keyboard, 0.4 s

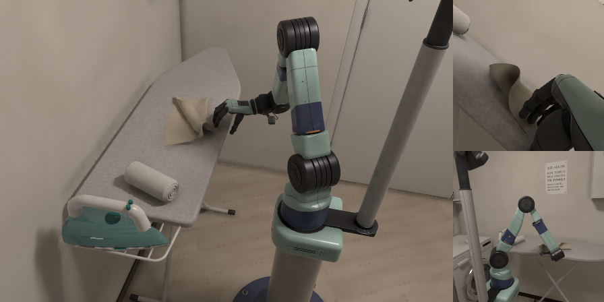R 0 875 1173, -64 77 -8, -76 -64 -9, 60, tips 9 -19 120, 21 56 125, 4 56 125, -13 57 121, -28 58 110. Camera 1762, 2 65 76, 100 -3 0

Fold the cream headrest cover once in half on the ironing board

> d20 f2 w1 x1
